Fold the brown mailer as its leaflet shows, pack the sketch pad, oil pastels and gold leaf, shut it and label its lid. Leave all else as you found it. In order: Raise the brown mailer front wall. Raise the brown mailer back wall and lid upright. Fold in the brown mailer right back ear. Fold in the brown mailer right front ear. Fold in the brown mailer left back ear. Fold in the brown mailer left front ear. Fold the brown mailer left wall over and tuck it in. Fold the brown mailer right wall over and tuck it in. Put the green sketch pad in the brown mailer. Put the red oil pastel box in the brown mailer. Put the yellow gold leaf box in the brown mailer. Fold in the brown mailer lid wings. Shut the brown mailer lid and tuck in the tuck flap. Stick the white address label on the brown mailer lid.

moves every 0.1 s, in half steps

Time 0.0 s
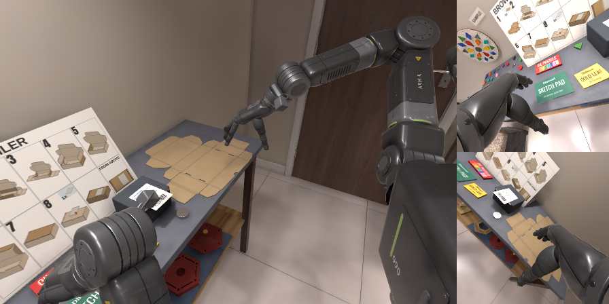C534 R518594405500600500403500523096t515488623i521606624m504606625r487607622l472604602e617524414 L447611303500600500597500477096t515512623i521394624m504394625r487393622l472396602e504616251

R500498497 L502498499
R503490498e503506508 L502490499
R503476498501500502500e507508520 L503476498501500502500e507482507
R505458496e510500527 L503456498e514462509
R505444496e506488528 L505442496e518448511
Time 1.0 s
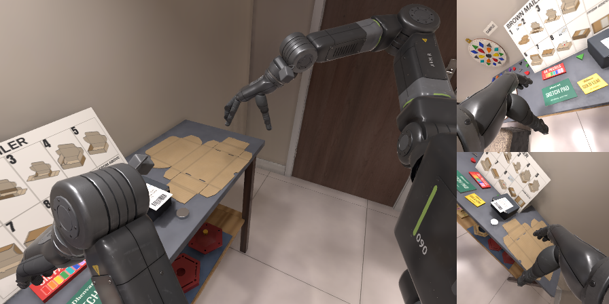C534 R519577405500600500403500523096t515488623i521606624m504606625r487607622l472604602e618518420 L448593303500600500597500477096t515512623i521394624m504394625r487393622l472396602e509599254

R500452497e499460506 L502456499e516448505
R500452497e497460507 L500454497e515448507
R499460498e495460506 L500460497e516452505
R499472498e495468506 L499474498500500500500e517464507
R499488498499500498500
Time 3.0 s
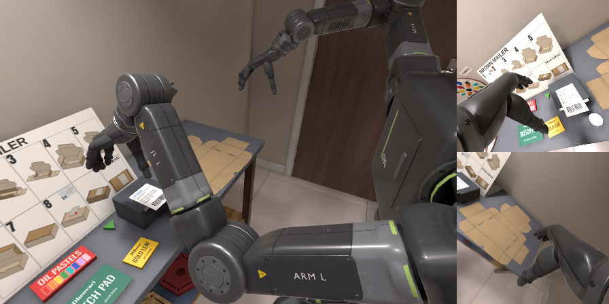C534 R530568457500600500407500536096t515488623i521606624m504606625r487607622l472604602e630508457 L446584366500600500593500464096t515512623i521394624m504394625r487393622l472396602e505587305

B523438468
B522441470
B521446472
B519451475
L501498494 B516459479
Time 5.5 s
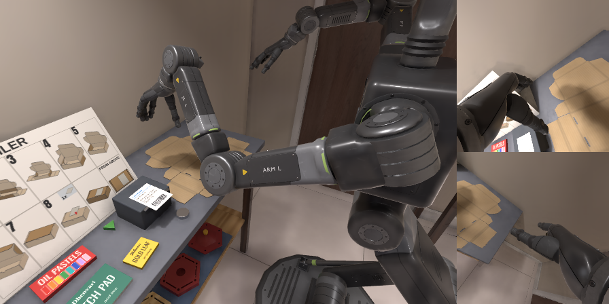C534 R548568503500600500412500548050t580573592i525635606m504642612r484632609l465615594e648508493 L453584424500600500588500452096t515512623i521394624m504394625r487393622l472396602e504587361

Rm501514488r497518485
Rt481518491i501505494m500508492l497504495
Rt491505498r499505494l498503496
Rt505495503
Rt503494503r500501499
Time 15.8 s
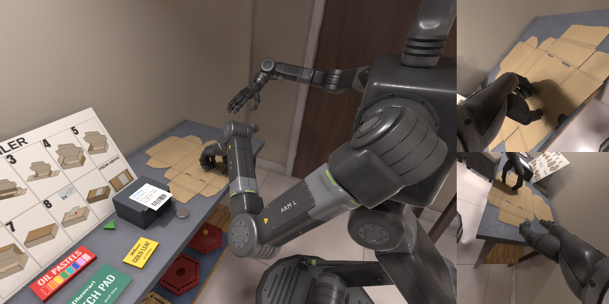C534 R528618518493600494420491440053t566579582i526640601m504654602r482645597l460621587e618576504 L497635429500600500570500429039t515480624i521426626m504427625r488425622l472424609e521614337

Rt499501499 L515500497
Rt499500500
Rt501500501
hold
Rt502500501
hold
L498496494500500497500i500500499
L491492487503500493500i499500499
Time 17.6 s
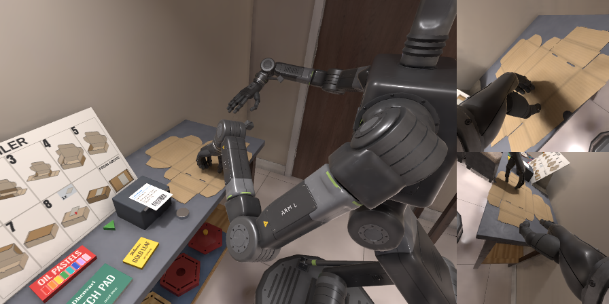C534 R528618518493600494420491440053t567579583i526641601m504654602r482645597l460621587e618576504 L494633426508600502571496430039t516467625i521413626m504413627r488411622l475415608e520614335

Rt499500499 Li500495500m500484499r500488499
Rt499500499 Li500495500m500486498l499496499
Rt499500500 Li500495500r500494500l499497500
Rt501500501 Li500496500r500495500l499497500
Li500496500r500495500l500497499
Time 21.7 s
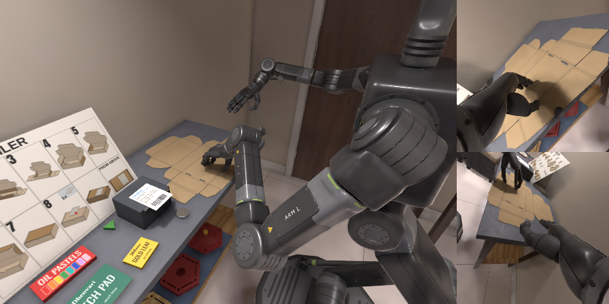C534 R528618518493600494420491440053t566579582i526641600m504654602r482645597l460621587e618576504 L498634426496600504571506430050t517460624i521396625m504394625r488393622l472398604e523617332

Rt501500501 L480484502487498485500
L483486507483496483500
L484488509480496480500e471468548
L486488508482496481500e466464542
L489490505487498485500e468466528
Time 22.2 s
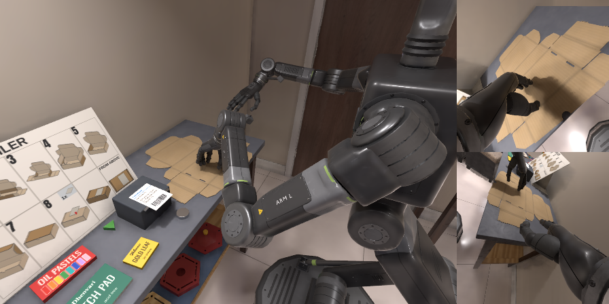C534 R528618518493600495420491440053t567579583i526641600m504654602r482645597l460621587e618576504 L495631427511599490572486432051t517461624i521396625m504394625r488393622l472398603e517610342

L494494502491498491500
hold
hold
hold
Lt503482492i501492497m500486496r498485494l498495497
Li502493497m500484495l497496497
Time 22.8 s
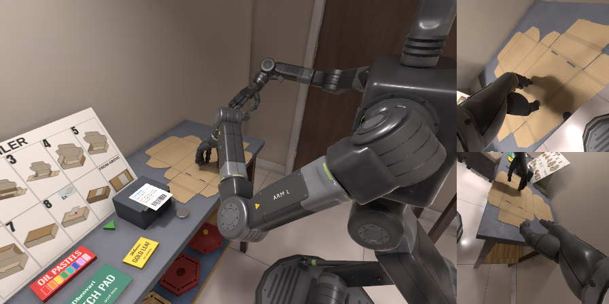C534 R528618518493600495420491440053t567579583i526641600m504654602r482645597l460621587e618576504 L494631428513598488572482433049t518456623i521394624m504390624r487389620l472397603e514608344

Li502493497m500484494r498485493l497496497
Li501492496m500490497r498486491l497496497
Li501489494m500493498r498489493l498495497
Li501490494m500495499
Rt499500499 Li501489493m500495498l499495497
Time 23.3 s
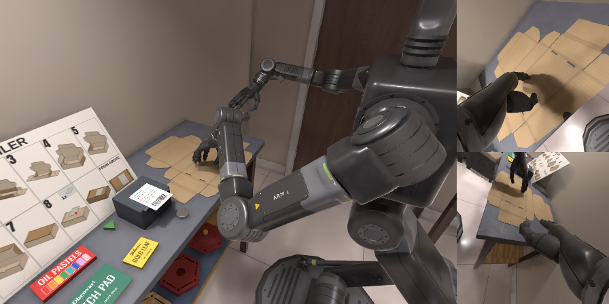C534 R528618518493600494420491440053t567579583i526641600m504654602r482645597l460621587e618576504 L494631427513598488572482433053t520443617i523379616m504371618r484367609l469393600e514608344

Li501491494m500495498l498495497
Rt499500499 Lt497500500m500495498l498495496
Lt496501501m500496499l498495496
Rt501500501 Lt496502501l499495496
Lt497503502l499495496
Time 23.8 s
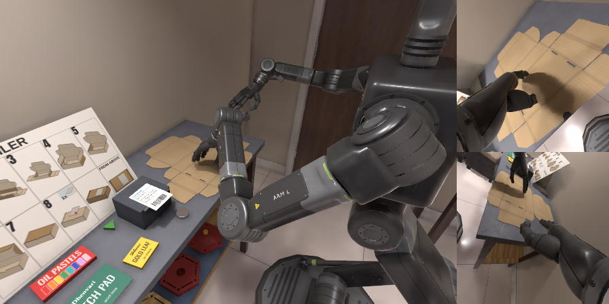C534 R528618518493600494420491440053t566579582i526641600m504654602r482645597l460621587e618576504 L494631427513598488572482433062t516444617i524370611m504363616r484367608l467386595e514608344

Lt498503502
Rt501500500 Lm500491494
Lt499502501
hold
Lt501500500
Lt501499499
Lt501498499
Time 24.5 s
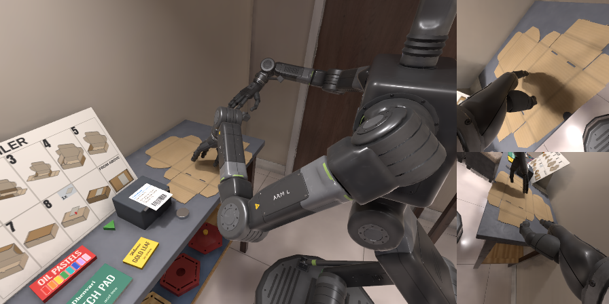C534 R528618518493600494420491440053t568579583i526641600m504654602r482645597l460621587e618576504 L494631427513598488572482433068t515446618i524370611m504354610r484367608l466384593e514608344

Lt500498499
Lt501497499
Rt499500500
Lt500499499
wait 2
Rt499500499 L502498496
L504500495499500498500
Rt499500499 L507502490496500495500t500501501
L509502489495500494500
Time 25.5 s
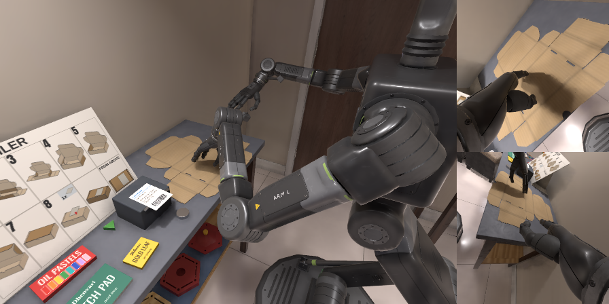C534 R528618518493600494420491440053t566579582i526641600m504654602r482645597l460621587e618576504 L495631427514598487572481434067t515444617i524370611m504354610r484367608l466384593e514608344

Rt501500501 L511504487494500495500t499502501
L511504487495500496500t499502501
Rt501500501 L509510491498500497500
L505512494498500497500
Rt501500500 L502512496499500498500
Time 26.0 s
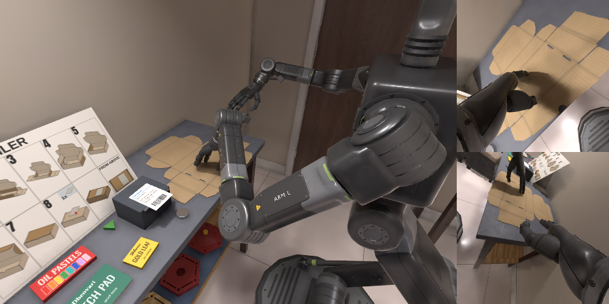C534 R528618518493600494420491440053t567579583i526641600m504654602r482645597l460621587e618576504 L497633425518597484571476434070t514447619i524370611m504354610r484367608l466384593e515609343

L500508497t500499500
hold
Lt500499499m501499498
Lm502498496
Lt501499499m502497496
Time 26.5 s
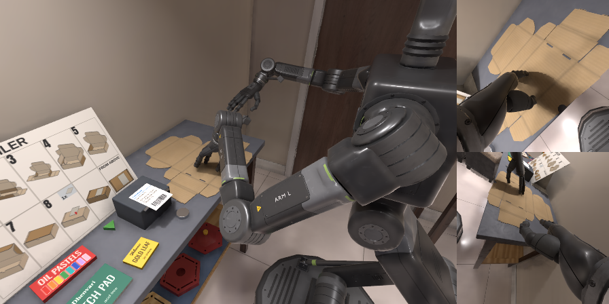C534 R528618518493600494420491440053t568579583i526641600m504654602r482645597l460621587e618576504 L497634425518597483571476434069t514445618i524370611m504353608r484367608l466384593e515609343

Lt501498499m502500499
Rt499500500 L502500499t501498499m500502502
Lm499502503
L503502498t501500500m498504505
L508502497m497505506
Rt499500500 L514502495t500501501m497506507
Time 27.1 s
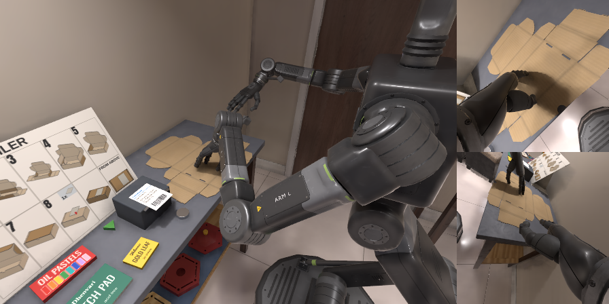C534 R528618518493600495420491440053t567579583i526641600m504654602r482645597l460621587e618576504 L497635425518597484571476434067t516444617i524370611m504353608r484367608l466384593e516609343

Rt499500499 L517502493499498498500t499501501m498508507
L521502492t499502501
L523502491t498502501m503502501
Rt501500501 L526504491498498497500m505500499e499502496
L524502492t500501500m508499497
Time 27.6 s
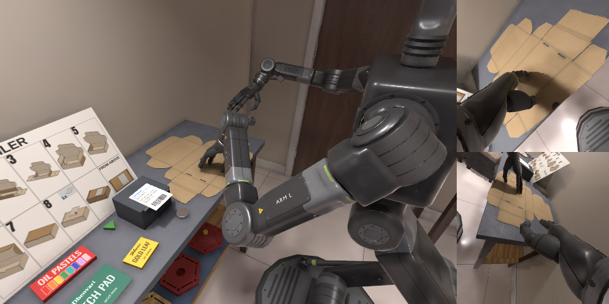C534 R528618518493600494420491440053t566579582i526641600m504654602r482645597l460621587e618576504 L502635424517597484572477435070t513446619i524370611m503353608r484367608l466384593e517611342

L520502493499498498500t501500500m508500499e491492494
Rt501500500 L516500495t501499500m506504503
L511500495t501498499m500507506e489490495
Lt500499500m494509509
Lm489507508
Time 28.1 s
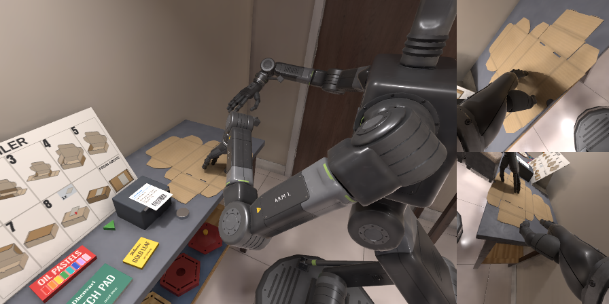C534 R528618518493600494420491440053t568579583i526641600m504654602r482645597l460621587e618576504 L505635424517597485573477436068t515445618i524369610m508354609r484367608l466384593e515609340

L502502496t500499499m488506506
Lt499500500m488508506
Lt500500499m491506504
Rt499500500 Lt500499499m498502500
R502498496 L498502494t501518506i498520511m506524511r503526513l504509507
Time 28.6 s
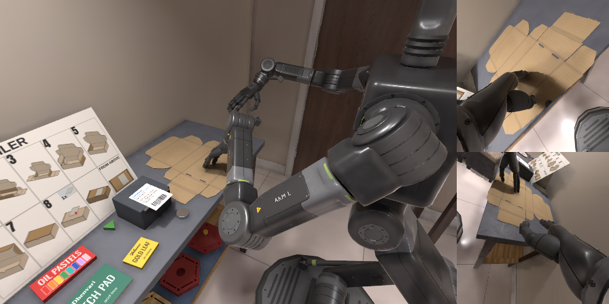C534 R528618518493600494420491440053t568579583i526641600m504654602r482645597l460621587e618576504 L505635424517597485572477435067t514444617i524370610m497356611r484367608l466384593e515609340

R513500483501504502500 L498488497t501519507i497538515m507546515r504535513l506518512
R525504467500508503500 L497474500i497537511m505547514r503532509l505518511
R542508442500514503500t499500500 L497478502i499524504r501516502
R554510424498518504500 L489486505499502498500i500515500m501513501r500512500l501506503
R560512412498520504500t499500499 L483492507501504502500i500513500m500510500r500511500l501508503
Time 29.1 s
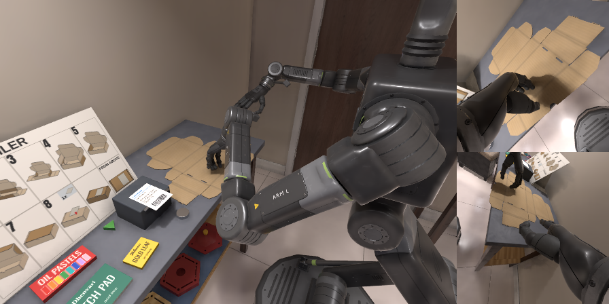C534 R535620509491600495416490447053t566579583i526641600m504654602r482645597l460621587e631575504 L504631425518597484573476435038t515463624i521415625m504405625r488408622l472407608e514608343

R562516408496520505500 L480496510504504502500i500513500m500512500r500511500l501511501
R557516409496520505500 L475494510505504504500i500512500m500512500r500512500l500511501
R554516411496520505500t501500501 L474496512505506504500i500512500m500512500r500512500l500511500
R553514412496522505500 L474498512504506505500i500511500m500512500r500512500l500511500
R552516415496520505500t501500501 L477498512504506505500i500511500m500512500r500512500l500511500
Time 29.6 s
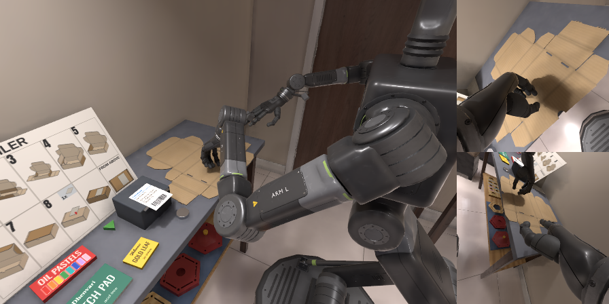C534 R548624488486599495409486462053t567579583i526641600m504654602r482645597l460621587e652563502 L498630428515598486570480432018t515463624i521435625m504424625r488427622l472425610e512606343

R546516420498520504500 L481498511i500505500m500512500r500513500l500511500
R535518425498518504500t501500500 L481496508504504502500i500505500m500512500r500512500l500512500
R524520428498516504500 L483498507504504502500i500501500m500506500r500506500l500506500
R516524429498516504500 L483498507504504502500t501489496i499507498m500500499r500503500l500504500
R510526431498516504500 L485498506502504503500t499500500i500501500m500503500
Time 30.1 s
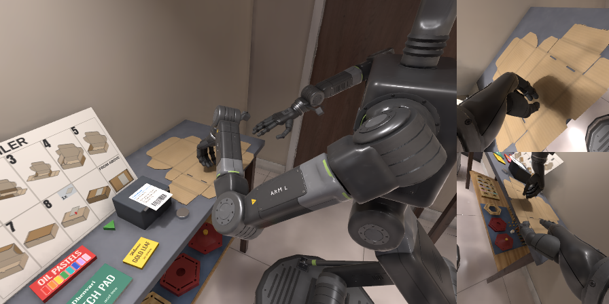C534 R556629471482598496405482476053t568579583i526641600m504654602r482645597l460621587e657557501 L494630430512599488568483429005t516461624i521444625m504438625r488442622l472439610e511605344

R506528429499518506500e503558490 L485498506502504503500t500498499i500502499m500502499
R507532421499520506500 L481498508504504502500t501491497i500505498m500505499
R510536411500524507500 L478500511505504504500t500503501i500498501m500502500
R510538404500528507500t499500500 L475496513505506504500t500501500i500499500m500500501
R507542404500528507500 L477498512504506505500t501493497i499505498m500502499
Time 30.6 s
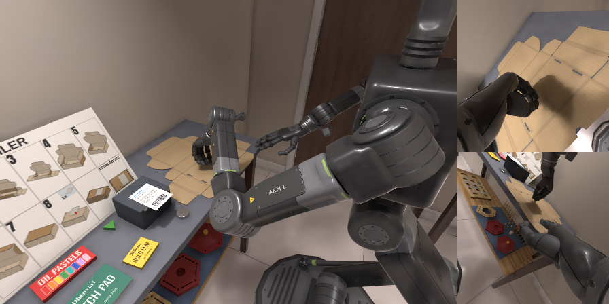C534 R558637452477597498403477493053t568579583i526641600m504654602r482645597l460621587e659578495 L489630433509599490566487426001t515459623i521444625m504441625r488442622l472440610e510604345

R494544410500526507500 L477498512t500504501i500499500m500502500
R482550417502524506500 L477504512502502503500
R466556426502524506500t499500499 L477508512i500498501
R457558434502520503500 L478510511i500499501
R458550449502516503500t499501499 L480508510
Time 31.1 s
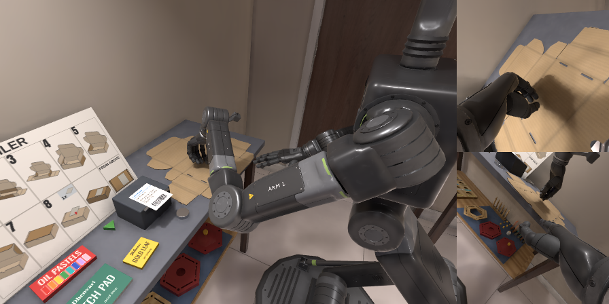C534 R554650434473596504405472513053t566579582i526641600m504654602r482645597l460621587e659610469 L484632436507599491565489424005t515463624i521443625m504443625r488442622l472440610e509602347

R467536465502512503500 L485506506
R483520480t501500501
L497500500
R499500498498500501500
Rt501500500
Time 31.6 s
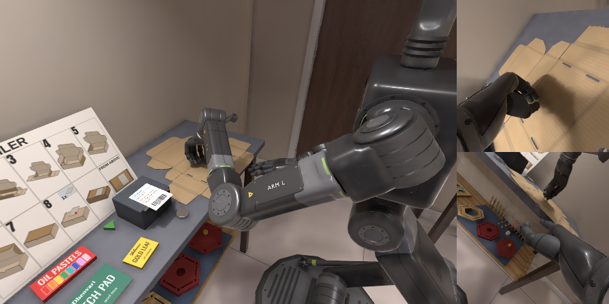C534 R549655429471596506406471518053t567579583i526641600m504654602r482645597l460621587e656617459 L482632437507599491565489424005t515463624i521443626m504443625r488442622l472440610e509602348

R500498500
hold
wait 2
R498500501 L500500500
hold
hold
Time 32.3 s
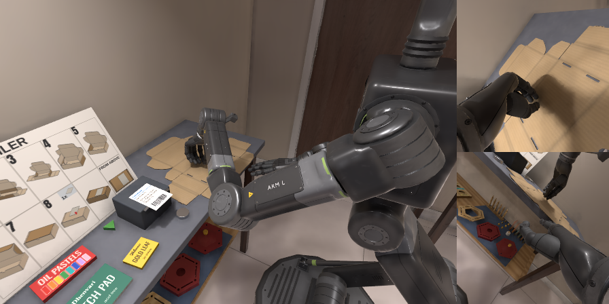C534 R549655429471596505406471518053t568579583i526641600m504654602r482645597l460621587e656616460 L482633437507599491565489424005t515463624i521443626m504443625r488442622l472440610e509602348

hold
Rt499500500 L499502498
L499504498
L499508498
Rt499500500 L500510500
L500510500
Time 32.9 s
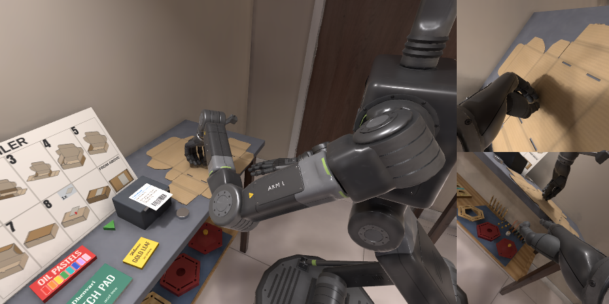C534 R549655429471596505406471518053t566579583i526641600m504654602r482645597l460621587e656616460 L482634437507599491565489424005t515463624i521443626m504443625r488442622l472440610e509602348

Rt499500499 L500510500
L499508498
Rt501500500
L500504497
Rt501500501
Rt501500501
Li500499500
hold
R498498501
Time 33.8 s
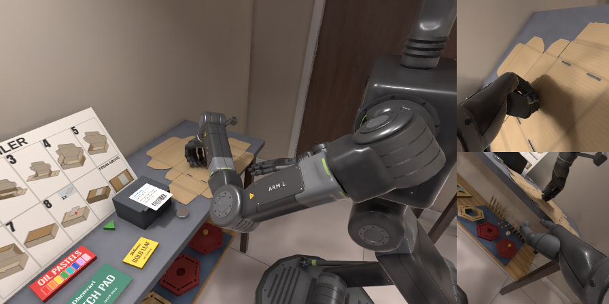C534 R549655429471596505406471518053t568579583i526641600m504654602r482645597l460621587e656616460 L481635437507599492565490424005t515463624i521443625m504443625r488442622l472440610e510603347

R495498504
R491498504
R487498507
R487496507
R487494507
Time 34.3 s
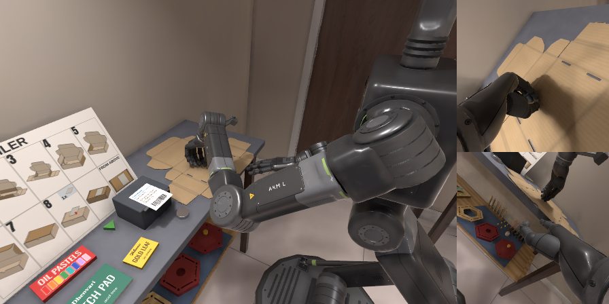C534 R547654431471596505406471518053t568579583i526641600m504654602r482645597l460621587e655617460 L481635437507599492565490424005t515463624i521443625m504443625r488442622l472440610e510603347

R491490504
R494486502 Li501499500
R497482500t499500499
R499480498
R499480498t499500499 Li500499501
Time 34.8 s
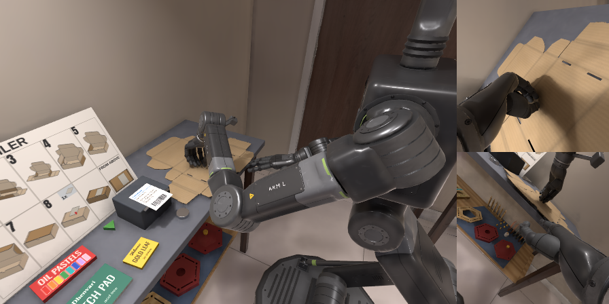C534 R546651431471596505406471518053t567579582i526641600m504653602r482644598l460621587e653617461 L481635437506599492565490424005t515463624i522443625m504443625r488442622l472440610e510603347

R496480501t499500499
R494482502t499500500
R491484504t501500501 Li500498501
R488486504m500501499
R485486506
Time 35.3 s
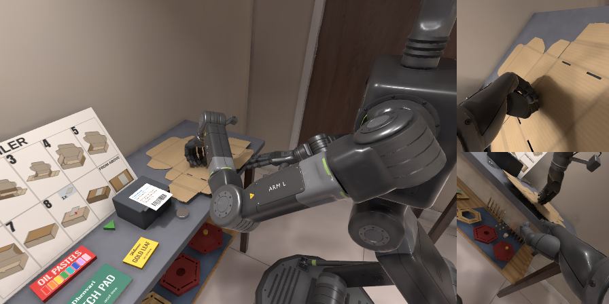C534 R545648432471596505406471518052t567579583i526641600m504652603r483643599l460621587e652617462 L481635437506600492565490424005t515463624i521444625m504443625r488442622l472440610e510603347

R485486506
R486484505
R488484504
R488482504 Li500498500
R489484505
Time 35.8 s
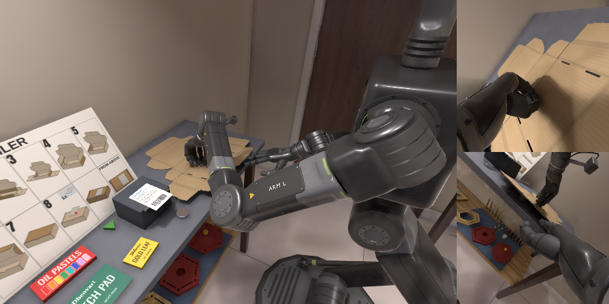C534 R543645433471596505406471518052t567579583i526641600m504652604r482643600l460621587e649618463 L481634437506600492565490424004t515462624i521442626m504443625r488442622l472440610e510603347

R487482507 Lt499502501
R486484505
R488486504r501502497 Lt499504501
R490490503 Li500501500
Rr501503497 Lt500506502i500502500
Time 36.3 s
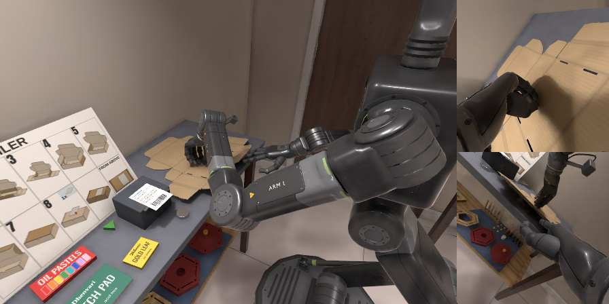C534 R542643434471596505406471518052t567579583i526641600m504651605r482642600l460621587e647618464 L481634438506600493565490424003t515460623i521441626m504443625r488442622l472440610e510602348

Rm501503497
Lt500507502
R496496501t499500499 Li500502499
Rm500502497 Lt500508502i500503499
R496500501502500503500t499500499 L503514493t500509502
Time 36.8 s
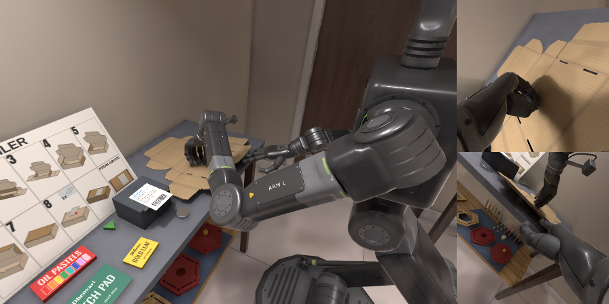C534 R541643434472596505406471518051t566579582i526641600m505651605r483642601l460621587e647618464 L481634438506600492565490424002t515460624i521444625m504443625r488442622l472440610e510602348

R496506498504500505500 L501512494i500501500
R496512498503502508500t501500501m500504495r500502497 Lt500510502i500499500
R498516497501502509500 L501510494t500511503
R498518497503502510500m500503496 Lt499511503
R498522497503502510500t501500500 L503506493t499512503
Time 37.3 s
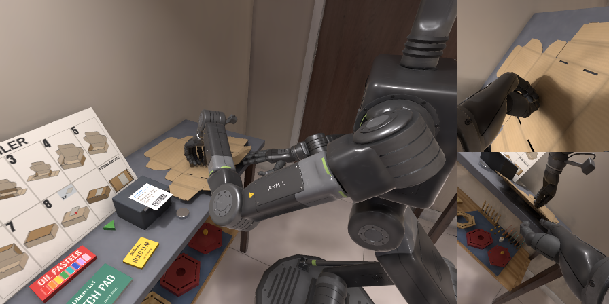C534 R541647434466594507408465519052t567579583i526641600m505651604r483643599l460621587e650618461 L481634438507599492565490424004t515462624i521443625m504443625r488442622l472440610e510602348

R498520497504502512500r499501500 L503502493
R498520497503502510500m500502498r499501499 L503494493e495494494
R499516496503502508500 L501486494
R500512497502502506500 L500476497500502500500
L502474499502506499500t501500500
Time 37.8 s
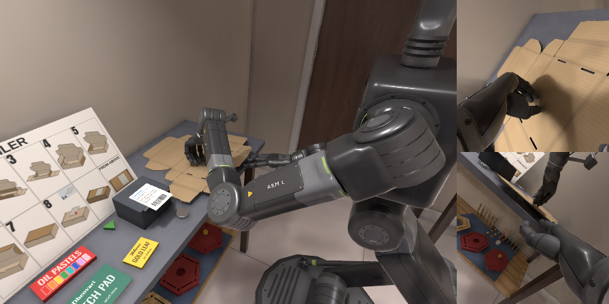C534 R541651433459591509411458520053t568579583i526641600m505653603r482644598l460621587e654619456 L482631437507599491564489424014t514472626i521443625m504443625r488442622l472440610e509601347

L504474499502510499500t501494498
L508484501501520502500t501492498
Rt499500500 L511492502501530502500
L512498503501538502500
L514500502501540502500
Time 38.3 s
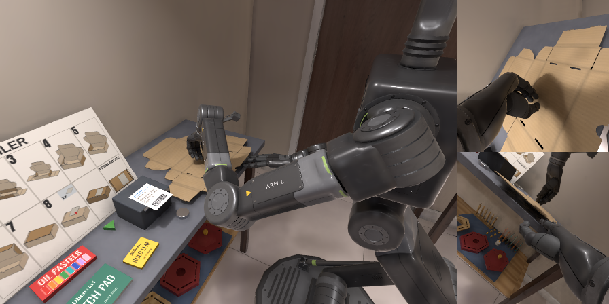C534 R541651433459591509411458520053t567579583i526641600m505653603r482644598l460621587e655619456 L484629437504600491547490412006t515464624i521443625m504443625r488442622l472440610e507600346

L515500504502542503500
Rt499500499 L515500504502540503500
L514498505501540502500
Rt499500499 L512498503501540502500
L512498503501540502500
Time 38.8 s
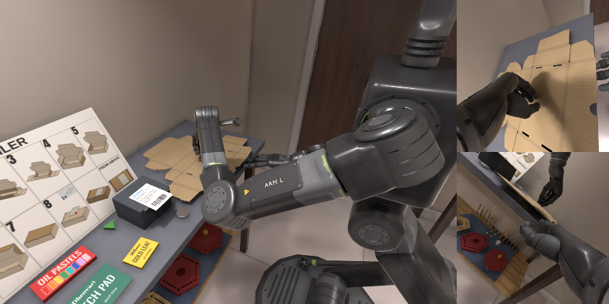C534 R541651433459591509411458520052t566579582i526641600m505653603r482644598l460621587e655619456 L487629438499600492516492402006t515464624i521443625m504443625r488442622l472440610e505598345

Rt501500501 L514500502501540502500
L515498504501540502500
Rt501500501 L516498505501540502500
L515498504501538502500
Rt501500500 L515498504501538502500
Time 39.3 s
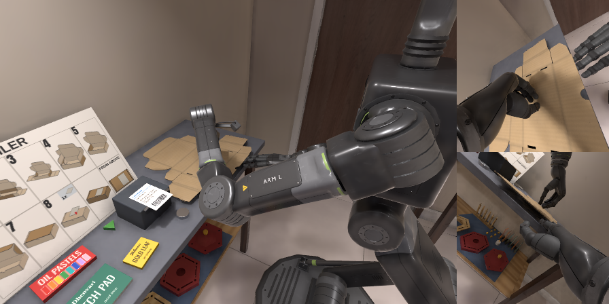C534 R541651433459591509411458520053t567579583i526641600m505653603r482644598l460621587e655619456 L491629440495600493483492402006t515464624i521443625m504443625r488442622l472440610e504596346

L511500502501532502500
L508498501501524502500
L504500499
L502498499500506500500
hold
